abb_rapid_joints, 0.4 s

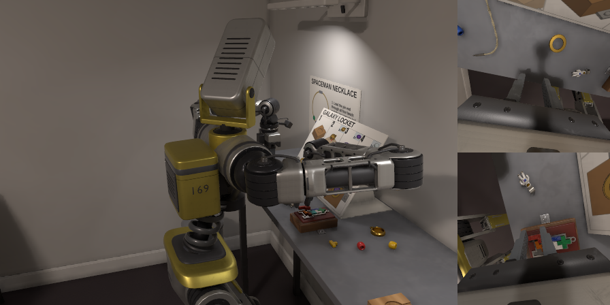R joints 94 23 -98 124 -92 63 18, 288 31 64, -4 33 -94, 99 -10 -7, 26. L joints 81 82 -72 134 -85 98 47, 302 300 110, 0 0 -100, -9 -100 0, 35. Torso joints 379. Base. Camera -283 -956 636, 30 89 -33, 94 -33 -4
T_ROB_R: MoveAbsJ [94.1,23.1,-98.5,124.5,-92.4,63.0,17.8], vmax, fine, tool0;
T_ROB_R: g_MoveTo 25.7;
T_ROB_L: MoveAbsJ [80.6,81.6,-71.5,133.8,-84.5,97.6,47.1], vmax, fine, tool0;
T_ROB_L: g_MoveTo 35.4;
Set_torso [379.1];
Set_base [0.0,0.0,0.0];

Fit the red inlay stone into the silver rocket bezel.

T_ROB_R: MoveAbsJ [93.7,23.6,-98.9,124.9,-93.1,62.8,17.9], vmax, fine, tool0;
T_ROB_R: g_MoveTo 16.5;
